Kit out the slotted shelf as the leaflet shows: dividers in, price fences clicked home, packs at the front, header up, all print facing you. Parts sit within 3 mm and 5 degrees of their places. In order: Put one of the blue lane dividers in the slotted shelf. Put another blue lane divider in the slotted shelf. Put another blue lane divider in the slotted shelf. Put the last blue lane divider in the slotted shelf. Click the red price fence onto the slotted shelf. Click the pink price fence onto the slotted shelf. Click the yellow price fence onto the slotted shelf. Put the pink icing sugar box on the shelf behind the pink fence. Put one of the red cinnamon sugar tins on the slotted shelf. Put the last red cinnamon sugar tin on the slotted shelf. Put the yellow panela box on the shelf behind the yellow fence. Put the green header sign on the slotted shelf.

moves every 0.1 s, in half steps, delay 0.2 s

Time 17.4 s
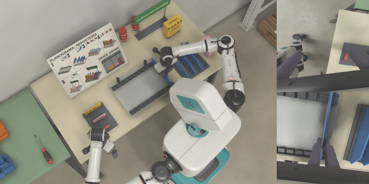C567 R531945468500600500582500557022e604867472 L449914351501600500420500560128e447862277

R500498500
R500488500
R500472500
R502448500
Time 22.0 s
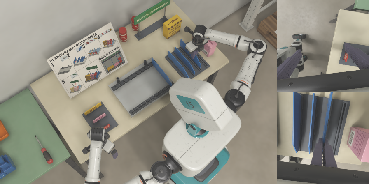C567 R575937496499600500582501557003e641864463 L449914351501600500420500560128e447862277

R425444448
R421452447
R419456445e435474520
R415466443e425476519
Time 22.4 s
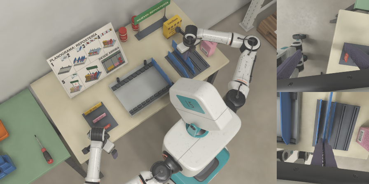C567 R559923485500600500582500557003e633861467 L449914351501600500420500560128e447862277

R411478446e419482515
R411502446
R415522445
R423542447
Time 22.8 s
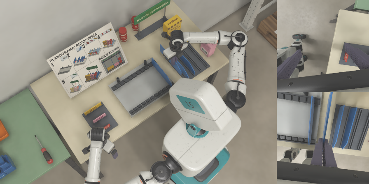C567 R541917473500600500582500557003e616856471 L449914350501600500420500560128e447862277

R432562454
R443574463
R453576472
R470560483
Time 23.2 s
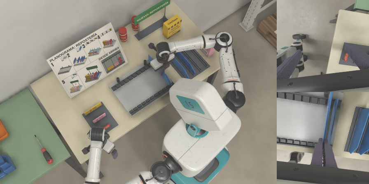C567 R525928462500600500582500557003e599859472 L449914351500600500420500560128e447862277

R487540493
R496520498
hold
hold
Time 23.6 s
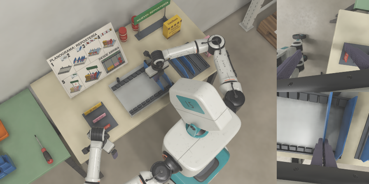C567 R519940459500600500582501557003e592864471 L449914351501600500420500560128e447862277

hold
R500504500
R500510500
R498514500
R498516502
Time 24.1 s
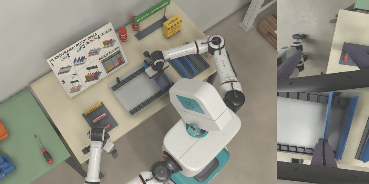C567 R519940459499600500582501557003e591865471 L449914351501600500420500560128e447862277

R498516502
R500516500
R500510500
hold
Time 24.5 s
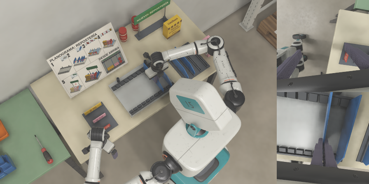C567 R519944459499600500582501557003e591867471 L449914351501600500420500560128e447862277

hold
R500504500500500500521
hold
hold
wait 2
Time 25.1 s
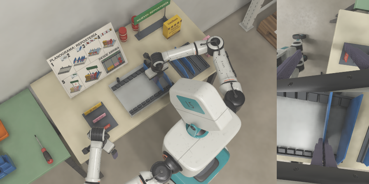C567 R519944459500600500582501557003e591867471 L449914350501600501420500560128e447862277

hold
R500492500
R500480500
R500460500
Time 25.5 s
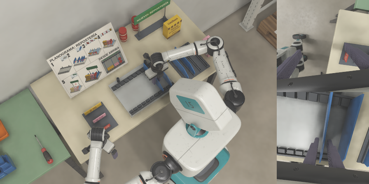C567 R519945459500600500582501557024e591867471 L449914351501600500420500560128e447862277

R502434500
R508420503500500500506
R519418508e522460502
R536438523e536466503
